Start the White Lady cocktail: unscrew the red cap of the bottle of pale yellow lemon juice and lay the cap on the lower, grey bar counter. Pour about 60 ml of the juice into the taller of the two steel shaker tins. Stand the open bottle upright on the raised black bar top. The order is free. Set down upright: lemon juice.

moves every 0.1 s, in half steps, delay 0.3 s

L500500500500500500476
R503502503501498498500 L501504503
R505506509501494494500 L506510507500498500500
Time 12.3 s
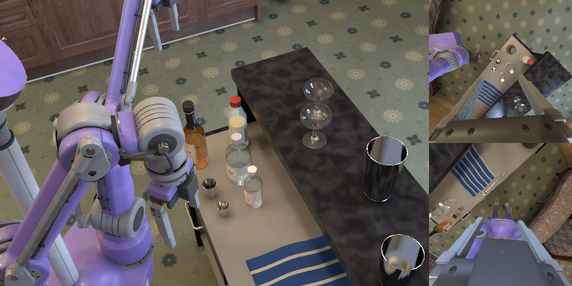C547 R467687376500600500454500411080e395685363 L452687521500600500546500589080e422682447

R510514518503490488500 L513520515500494500500
R512522527504484482500 L518532523500490500500
R517530536504478476500 L527546532500486500500
R520538544507472470500 L536558538500484500500
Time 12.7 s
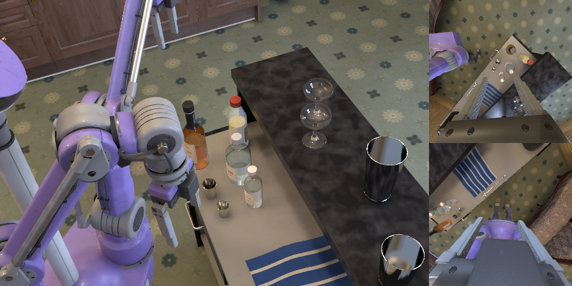C547 R467688377503600501457502410080e393684363 L453688522500600500544500590056e422682447

R524542550508470467500 L540566542500482500500
R526542555509468465500 L540570547500482500500
R525542557507468464500 L541572549500480500500
R525542557507468464500 L542570547501480498500
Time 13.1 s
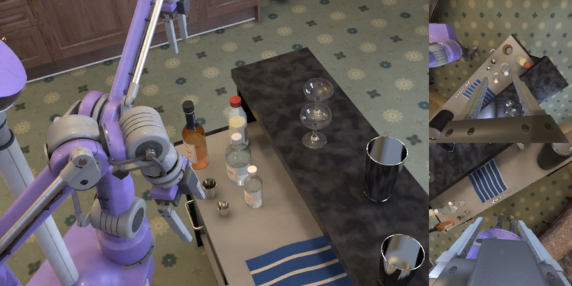C547 R471695385522597507475512404080e377682359 L459699529500600500535500594056e422682447

R523542556509468465500 L544568544501480498500
R519540555508468467500 L542568543500480500500
R519540555507468466500 L542570543500482500500
R523540556507468464500 L543572546500482500500
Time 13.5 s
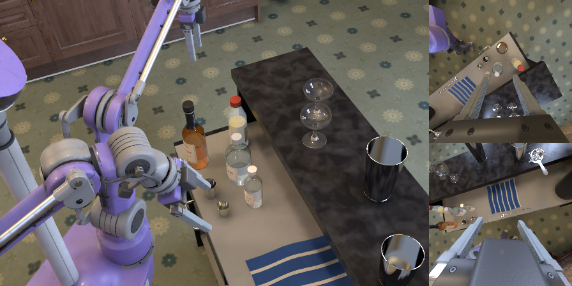C547 R477705398543588520503521402080e362682352 L468715539500600500521500598056e424683451

R523542561509468465500 L542574543500480500500
R521546564509468465500 L540576538502482501500
R523552572508468467500 L536578536503482499500
R523558576507468466500 L534580537501482498500
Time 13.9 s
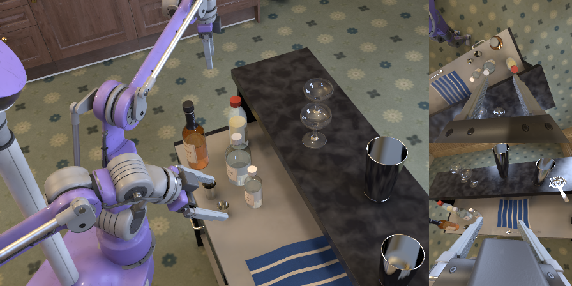C547 R481714410558573536532521407080e352684348 L478730549500600499506501600056e429685458

R523560581506470468500 L529582537500484500500
R522562582507472470500 L526582534500486500500
R522562582507474475500 L523580528500486500500
R522564578506476476500 L519578522500486500500
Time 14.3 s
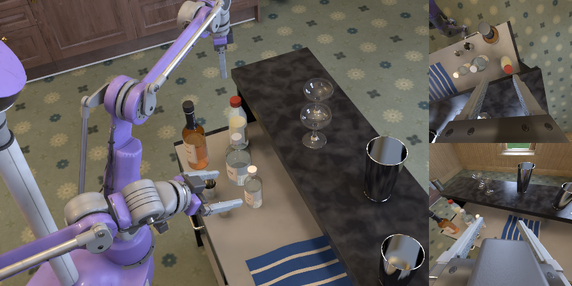C547 R486725425564555554557514419080e352685347 L485747556500600500493500600056e433688465

R520558568505480480500 L514572517500490500500
R516550558502484486500 L512562512500494500500
R511536544500490489500 L508546506500494500500
R508524530501494494500 L505528502
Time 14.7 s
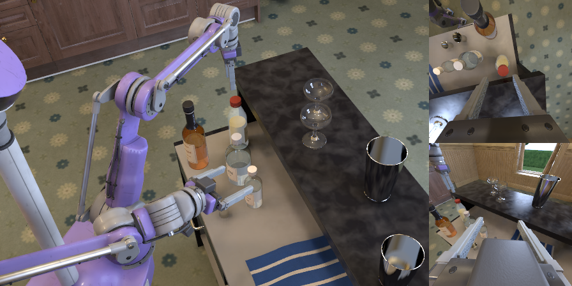C547 R491739442562539568572505431080e365682352 L490765562500600500483500598056e438692472

R506512516502496496500 L504514502
R502504505
hold
hold
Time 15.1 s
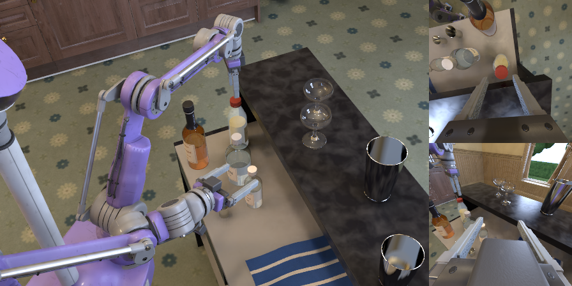C547 R494746451560534573577500436080e376682358 L492774563500600500479500598056e440694475

R500500500 L498500499
L500508500
L502518501
L504534502
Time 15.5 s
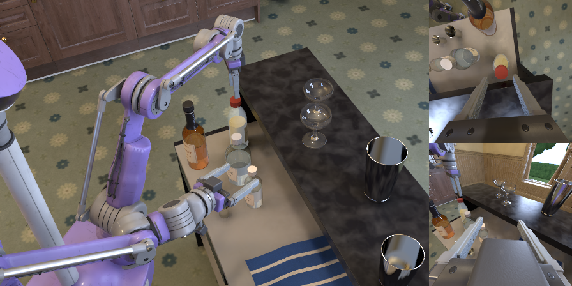C547 R494746451560534573577500437080e377682359 L492774563500600500479500598056e440694475

L502546501
L502544501501500498500
L501536503
L501526503
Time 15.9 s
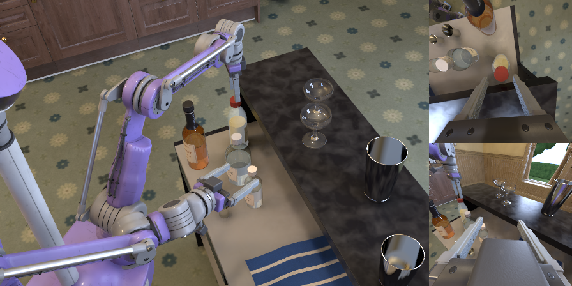C547 R494746451560534573577500437080e378682359 L492779564500600500479500598056e441695476

L502520501
L500512500
hold
hold
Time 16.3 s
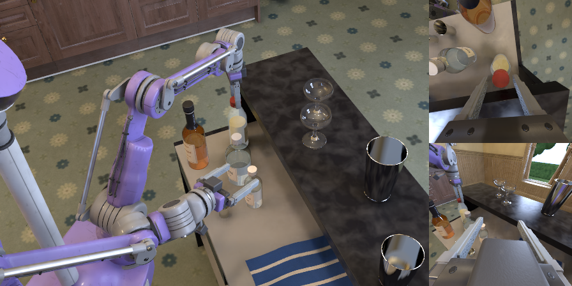C547 R494746451560534573577500437080e378682359 L492786564501600500479500598056e442696478

hold
L500500500500500500460
L500500500500500500460
L500500500500500500460
L500498500500500500461
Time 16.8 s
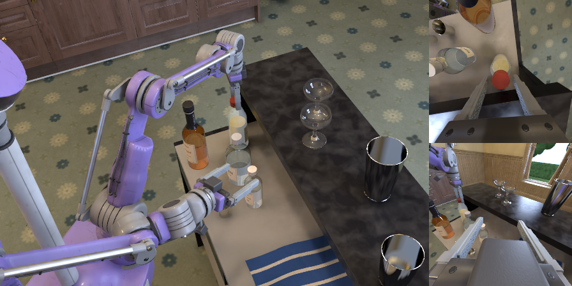C547 R494746451560534573577500437080e378682359 L492787564501600500479500598056e442696478

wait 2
L499496497
L498488495499502502500
L493476490499508502500
L489464486500516500500
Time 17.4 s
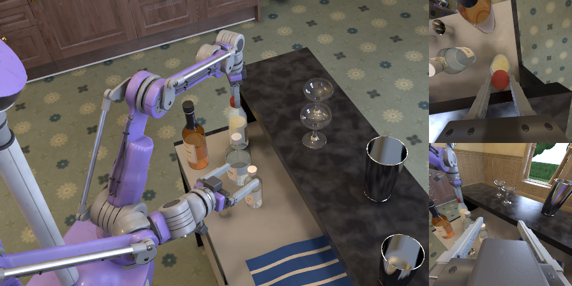C547 R494746451560534573577500437080e378682359 L492787564500600500479500598038e442696478

L485448480500524500500
R498500499 L481432474500532500500
L479420469500536500500
L481410465500538500500
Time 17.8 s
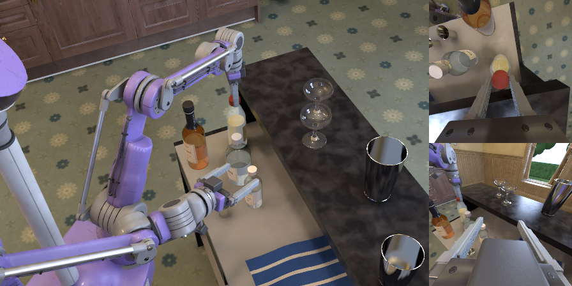C547 R494746451560534573577500437080e378682359 L491783562500600500485500599038e441695476

L485402465500540500500
L491398467500538500500
L493396471500538500500
L496398470500538500500
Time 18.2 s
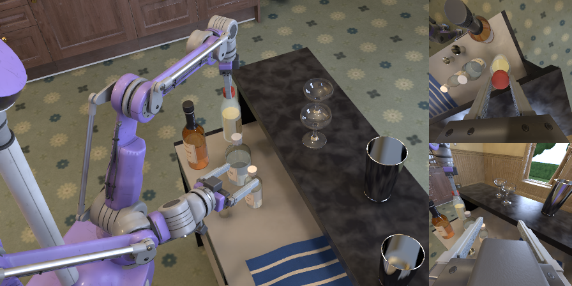C547 R494746451560534573577500437080e378682359 L487767556500600500511500599038e435689467

L499400462500538500500
L508404453500538500500
L514414440500538500500
L518428427500538500500
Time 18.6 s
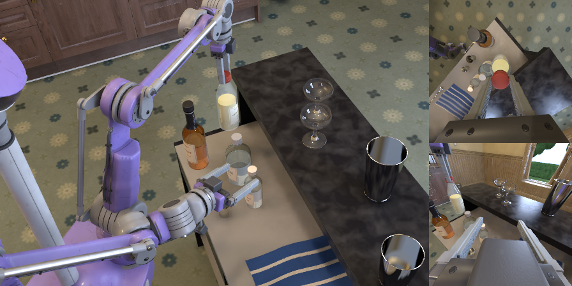C547 R494746451560534573577500437080e378682359 L485745549500600500539500592038e432686460

L519444414500538500500
L518456407500540500500
L518468401498540499500
L520478397498538499500
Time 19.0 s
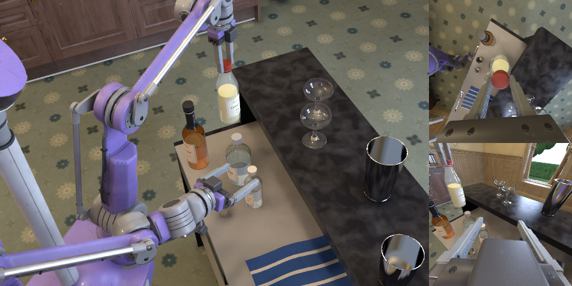C547 R494746451560534573577500437080e378682359 L488727537500600500564500577038e429684454

L523486394500538500500
L524492392500538500500
L523494394498538499500
L524494399498538499500
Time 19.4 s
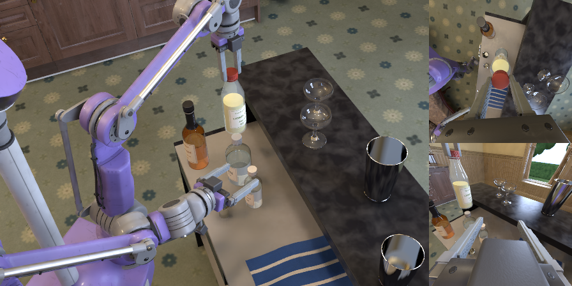C547 R494746451560534573577500437080e378682359 L492720516500600500584500555038e423682443

L525494401498538499500
L525492400498538499500
L524492403498538499500
L521492415500538500500
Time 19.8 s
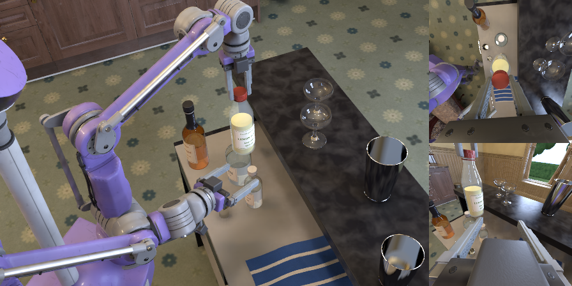C547 R494746451560534573577500437080e378682359 L497719493500600501596500529038e416682435

L516492430500538500500
L514494445498538499500
L509498460498534499500
L508498473500528500500
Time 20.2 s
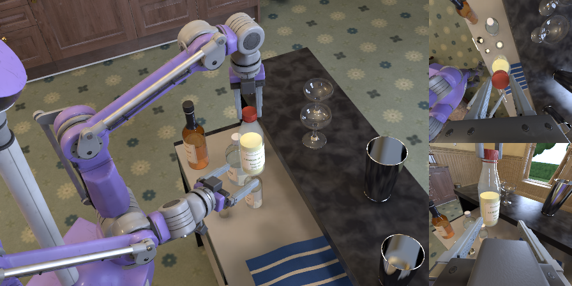C547 R494746451560534573577500437080e378682359 L502718473500600501600500500038e411682434

L505496485500518500500
hold
hold
L498498499500500500500
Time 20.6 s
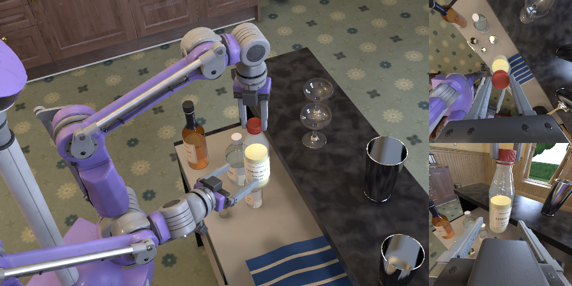C547 R494746451560534573577500437080e378682359 L504718464500600501597500475038e409682435

hold
R503500503 L500498500500508500500
R509498509 L500498500500524500500
R518498519 L500498500500536500500
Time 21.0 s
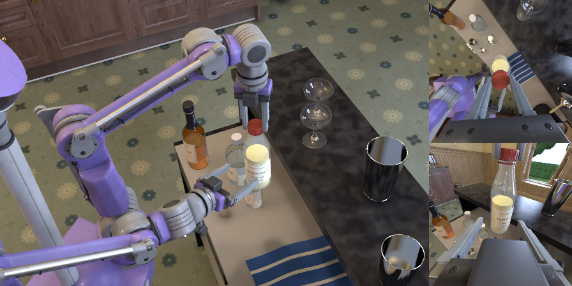C547 R494746451560534573577500437080e378682359 L505718463500600500596500472038e409682435

R527498532 L500498500500538500500
R536498542500498500500 L500496500500538500500
R542498547 L500496500500538500500
R539498544 L500498500500538500500
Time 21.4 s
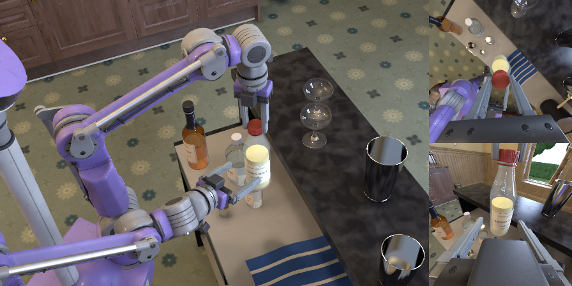C547 R496746453560534573577500437080e380682360 L505718463500600500591500457038e409682435

R531498534 L500498500500538500500
R521498522 L500498500500536500500
R514500517 L498496499500530500500
R508500510 L498496499500520500500
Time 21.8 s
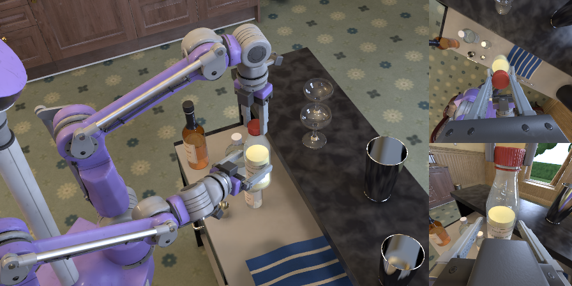C547 R505746463559534573578500438080e389684366 L505718463500600500575500434038e409682435

R505500504 L500498500
hold
hold
hold
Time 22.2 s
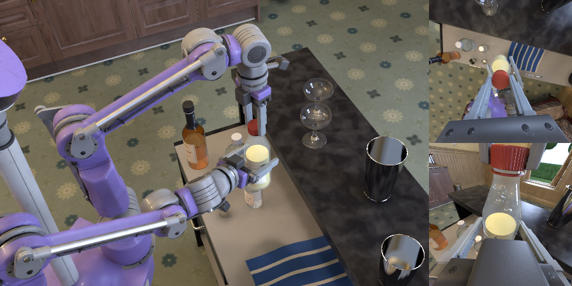C547 R508746467559534573578500437080e393685368 L505718463500600500558500419038e410682435

R498500499500500500460
R498500499500500500460
R500500500500500500460
R500500500500500500460
R500500500500500500490
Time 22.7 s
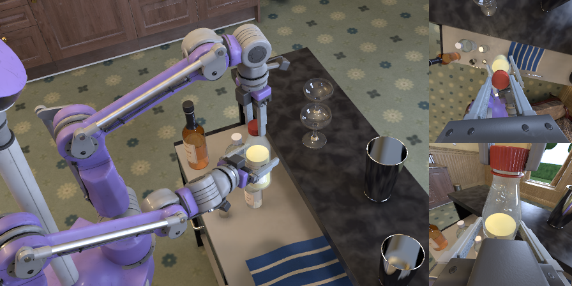C547 R508746467559534573578500437079e393685369 L505718463500600500558500418038e410682435

R500500500500500500490
R500500500500500500490 L498496499500488500500
L498496499500464500500
L500496500500436500500
L500496500500410500500
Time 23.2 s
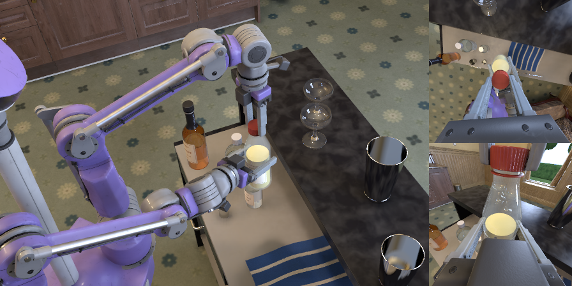C547 R508746467559534573578500437067e393685369 L505718463500600500558500419038e410682435

L500496500500398500500
L498496499500394500500
L498496499499394502500
L498496499499396502500
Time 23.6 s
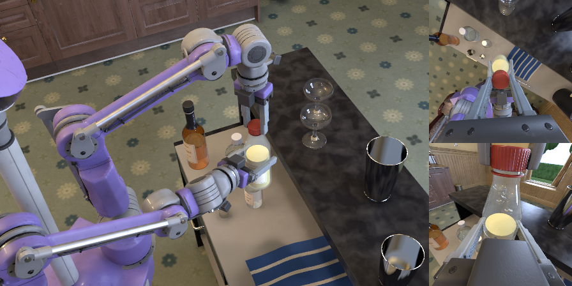C547 R508746467558534574579500438067e393685369 L505718463500600500586500450038e410682435

R500500500 L498496499501396503500
L498496499501396503500
L498498499499396502500
L498498499499394502500
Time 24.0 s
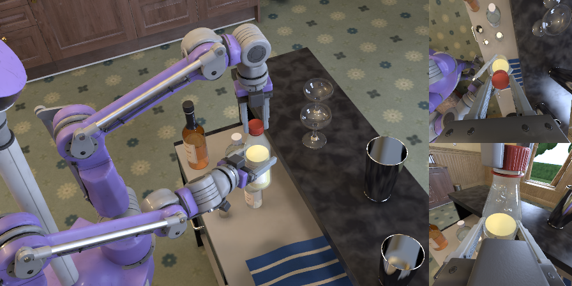C547 R508746467559534574578500438067e393685369 L505718463501600500597499525038e409682435

L498498499499394502500
L498496499499396502500
L498496499499396502500
L498496499498396504500
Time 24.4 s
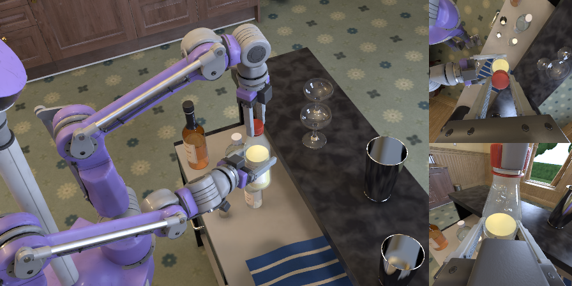C547 R508746467559534574578500438067e393685368 L505718463501600500551499586038e409682435

L498496499497396503500
L498496499497396501500
L496496498499394502500
L496496498499394502500
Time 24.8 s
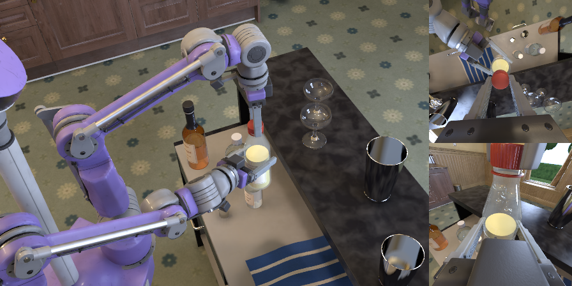C547 R508746467559534574578500437067e393685368 L505717463501600501477500597038e410682435

L498498499497396501500
L498498499497396501500
L498498499499396502500
L499498497499396502500
